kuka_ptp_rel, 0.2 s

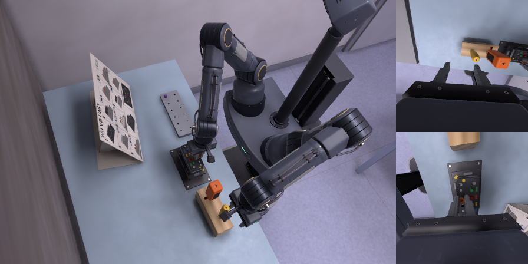R joints -24 45 15 104 -36 50 -25, 390 25 131, 0 0 -100, 100 -1 0, 13. L joints -28 10 -41 99 -14 69 -6, 407 331 286, 0 0 -100, 3 -100 0, 58. Torso joints 596. Base. Camera 773 490 1349, -30 -40 -86, -90 42 12

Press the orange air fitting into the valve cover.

R: PTP_REL {A1 0.02, A2 0.13, A3 -0.11, A4 0.16, A5 -0.14, A6 -0.29, A7 0.11}
R: GRIP(6.2)
L: GRIP(58.7)
